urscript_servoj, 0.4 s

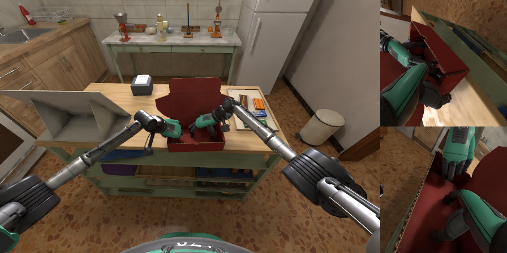R joints 50 13 -47 52 74 -66 -65, 550 -37 836, 0 1 -100, 15 99 1, 80, tips 16 -1 124, 23 95 126, 6 93 124, -10 41 65, -21 39 59. L joints 34 33 -48 93 44 -56 -58, 534 114 858, 52 25 -82, -10 97 23, 26, tips 15 -26 124, 23 -68 125, 6 -66 124, -10 -40 62, -21 -39 56. Torso joints 338. Base. Head 2 45. Camera 96 3 1395, 68 3 -73, 4 -100 0
servoj([0.8741, 0.2273, -0.8208, 0.9138, 1.2868, -1.1501, -1.1285]) # right
rq_move(43) # right
set_thumb([0.016, -0.001, 0.124]) # right
set_index([0.023, 0.095, 0.126]) # right
set_middle([0.006, 0.093, 0.124]) # right
set_ring([-0.010, 0.041, 0.065]) # right
set_little([-0.021, 0.039, 0.059]) # right
servoj([0.6002, 0.5793, -0.8355, 1.6226, 0.7671, -0.9695, -1.0125]) # left
rq_move(187) # left
set_thumb([0.015, -0.026, 0.124]) # left
set_index([0.023, -0.068, 0.125]) # left
set_middle([0.006, -0.066, 0.124]) # left
set_ring([-0.010, -0.040, 0.062]) # left
set_little([-0.021, -0.039, 0.056]) # left
set_torso([0.338])
set_base([0.000, 0.000, 0.0000])
set_head([0.0376, 0.7845])

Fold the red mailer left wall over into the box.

servoj([0.8740, 0.2084, -0.8310, 0.8595, 1.2822, -1.1450, -1.1589]) # right
rq_move(50) # right
set_thumb([0.015, 0.001, 0.125]) # right
set_index([0.024, 0.093, 0.126]) # right
set_middle([0.006, 0.093, 0.125]) # right
servoj([0.6587, 0.5499, -0.7852, 1.5009, 1.0203, -1.0637, -1.0926]) # left
rq_move(186) # left
set_index([0.023, -0.067, 0.126]) # left
set_middle([0.007, -0.067, 0.125]) # left
set_ring([-0.010, -0.040, 0.065]) # left
set_little([-0.021, -0.039, 0.059]) # left
set_base([0.000, 0.000, 0.0002])
set_head([0.0346, 0.7844])
